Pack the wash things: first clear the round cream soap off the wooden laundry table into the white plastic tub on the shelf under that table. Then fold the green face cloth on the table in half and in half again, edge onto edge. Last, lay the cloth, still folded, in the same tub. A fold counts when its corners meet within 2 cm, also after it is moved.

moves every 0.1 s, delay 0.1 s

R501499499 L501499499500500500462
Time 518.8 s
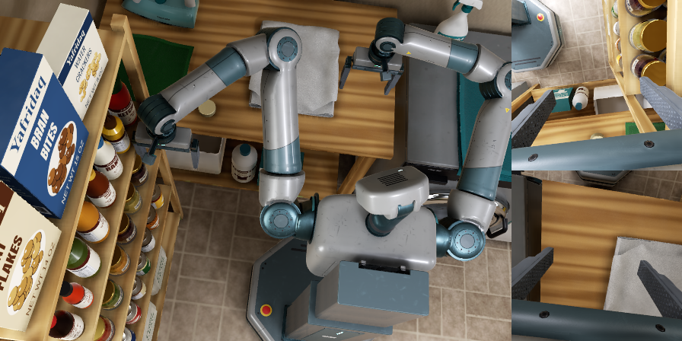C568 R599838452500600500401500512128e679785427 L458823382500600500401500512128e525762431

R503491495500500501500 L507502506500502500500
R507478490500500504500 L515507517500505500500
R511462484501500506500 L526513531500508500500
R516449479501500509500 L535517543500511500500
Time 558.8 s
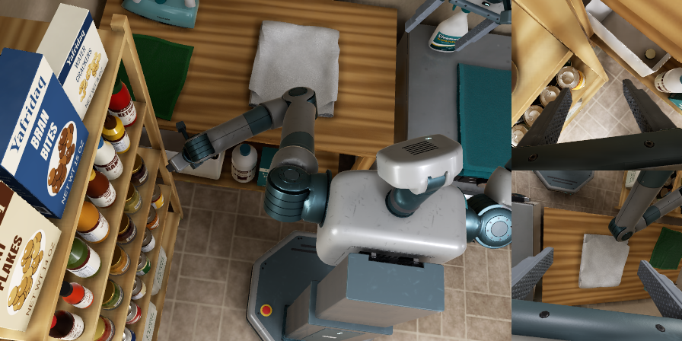C568 R613741429469595504406469511128e701724406 L456895412469592523574508567078e550841436

L502487507499498500460e508483510
L505474516498495501460
L507458527496493501460
L508448534495491501488
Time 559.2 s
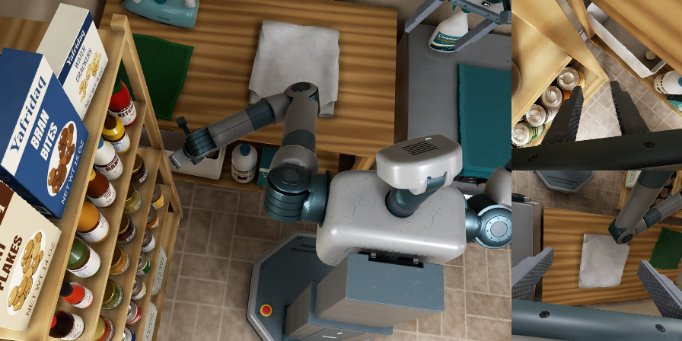C568 R613741429469595504406469511128e701724406 L456891415468593521572509569033e552837438

L505442540495490502500
R501499498 L502441544495489502500e529436516
L495444547496490502500e523439514
L488448550496491502500
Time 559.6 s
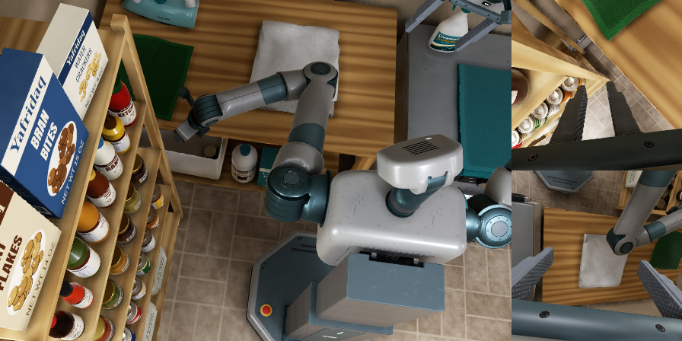C568 R613741429469595504406469511128e701724406 L459874428465593512564514576030e561819444

L477456553497492501500
L467465554498493501500
L456474552500495501500
L447480547502496500500
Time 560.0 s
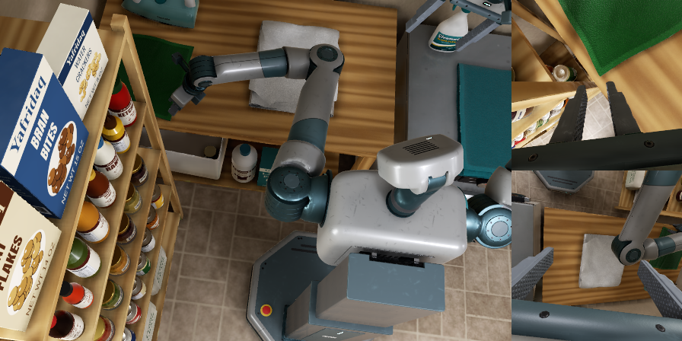C568 R614741429469595504406469511128e701724406 L452861445463593506557517581030e562804448

L440486539504497500500
L434490532506498499500
L430496523507499499500
L427499517508500499500
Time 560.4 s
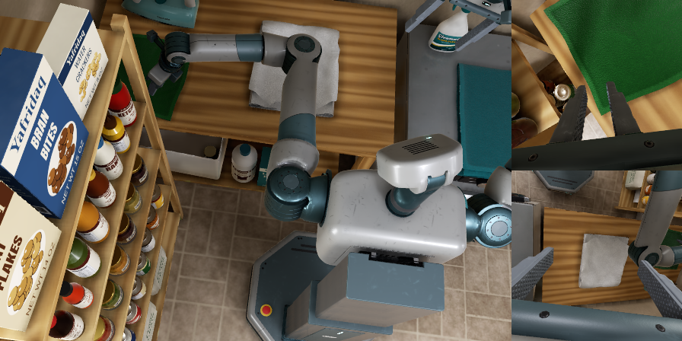C568 R613741429469595504406469511128e701724406 L434856459464593507554515583030e546799452

L426502511509500499500
L425504508510500499500e424495491
L425506504510500499500e424496486
L425508501510501500500e425496482
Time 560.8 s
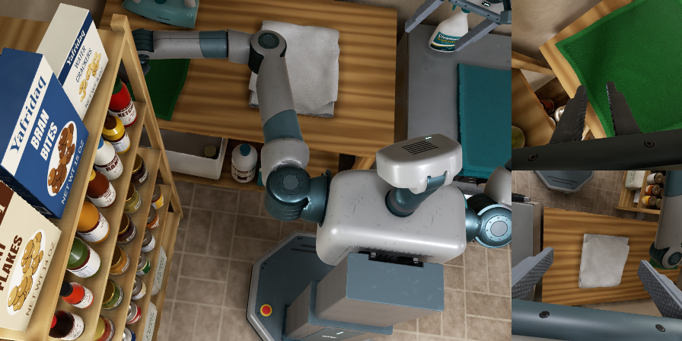C568 R613741429469595504406469511128e701724406 L411857464466593515553506584030e522797452

L426510498511501500500e425499477
L428511496511501500500
L435510495510500500500
L445509495509500500500
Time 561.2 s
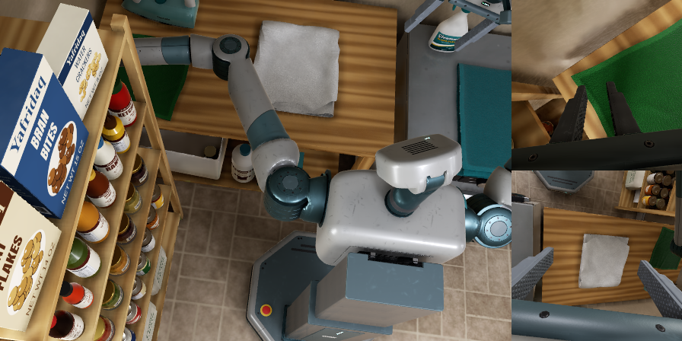C568 R613741429469595504406469511128e701724406 L387860465467591524554497584030e497796447

L463506495
hold
hold
hold
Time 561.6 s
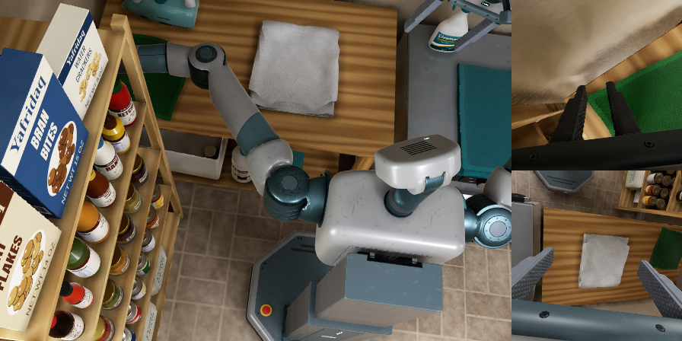C568 R613741429469595504406469511128e702724406 L375863465468590529554492584030e482796440

hold
hold
hold
hold
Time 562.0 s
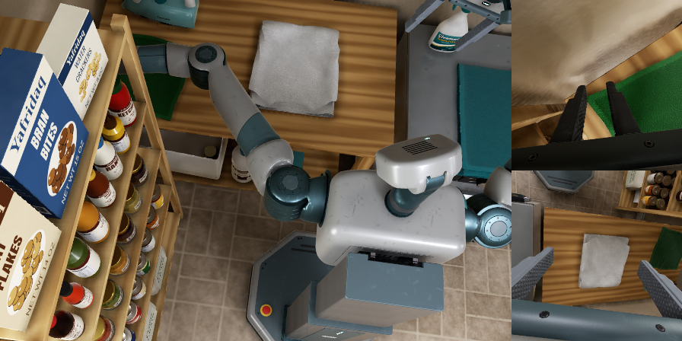C568 R613741429469595504406469511128e701724406 L375863465467590530554492584030e482796440

hold
L502498499
hold
hold
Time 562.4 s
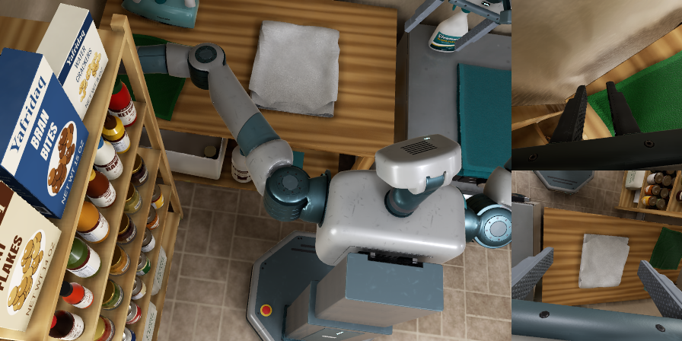C568 R613741429469595504406469511128e701724406 L375863465467590530554492584030e482796440

hold
L499510496
L498522493
L496536490
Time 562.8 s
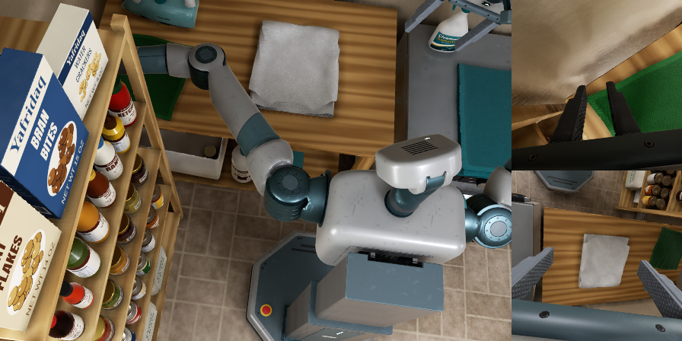C568 R613741429469595504406469511128e701724406 L375864464467590530554492584030e482797440

L495543489
L496542491
L498537493
L500529496
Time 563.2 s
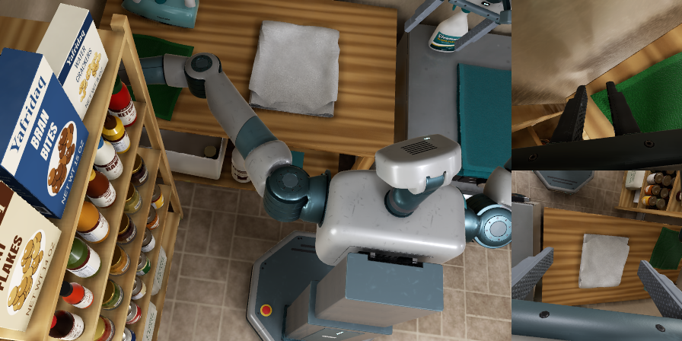C568 R613741429469595504406469511128e701724406 L373877462467590530554492584030e480804437

L501523498
L501514498
hold
L501501499
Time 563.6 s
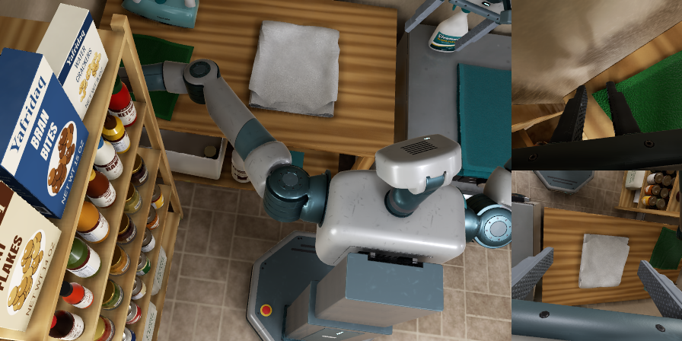C568 R613741429469595504406469511128e701724406 L373885461467590530554492584030e479809436

hold
hold
L501499499500500500470
hold
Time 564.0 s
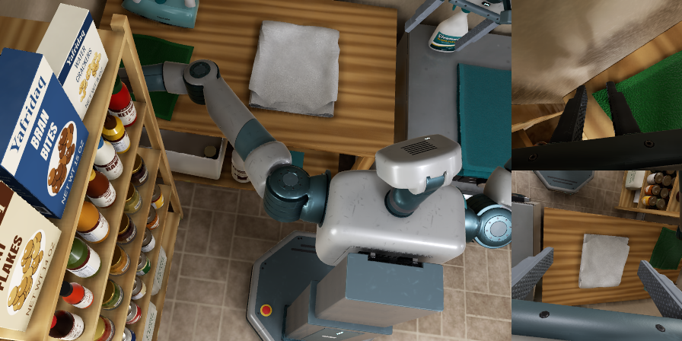C568 R613741429469595504406469511128e701724406 L373885461467590530554492584030e479809436

hold
hold
hold
hold
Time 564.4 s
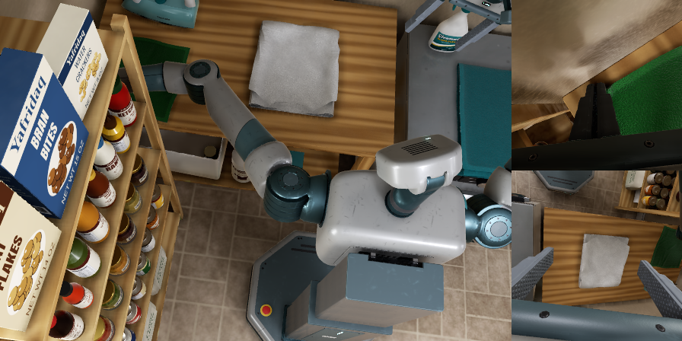C568 R613741429469595504406469511128e701724406 L373885461467590530554491584003e479809436

L502492499496502501500
L504484499492505501500
L507479499489510501500
L510478498488515500500
